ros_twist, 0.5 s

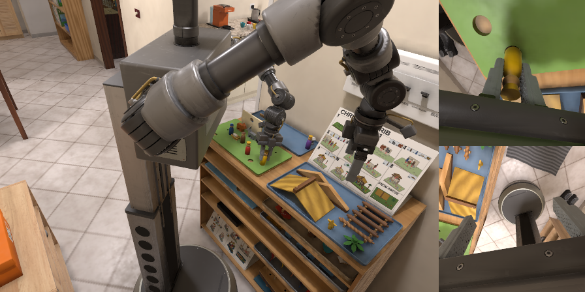R 517 -60 410, 0 0 -100, -11 -99 0, 110. L 293 346 61, -6 -22 -97, 93 35 -14, 23. Base. Camera 295 -686 862, -17 79 -59, 97 24 4

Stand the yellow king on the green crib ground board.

right_twist: {linear: {x: 0.000, y: 0.000, z: 0.000}, angular: {x: 0.00, y: 0.00, z: 0.00}}
right_gripper: {position: 0.110}
left_twist: {linear: {x: -0.010, y: -0.003, z: -0.015}, angular: {x: 0.08, y: -0.22, z: 0.00}}
left_gripper: {position: 0.000}
cmd_vel: {linear: {x: 0.000, y: 0.000}, angular: {z: 0.000}}
